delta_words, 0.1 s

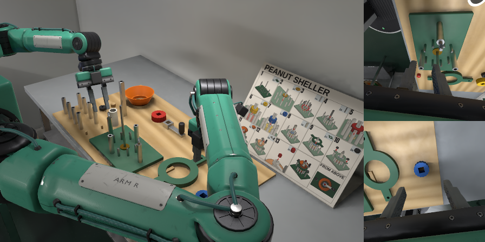R 72 574 678, 0 100 0, 62 0 -78, 70. L -259 568 959, 20 90 -39, 90 0 44, 29. Camera 723, 1 54 84, 100 -1 0

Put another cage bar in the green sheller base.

R right 0 L left 17 up 1 away 36 cw 7
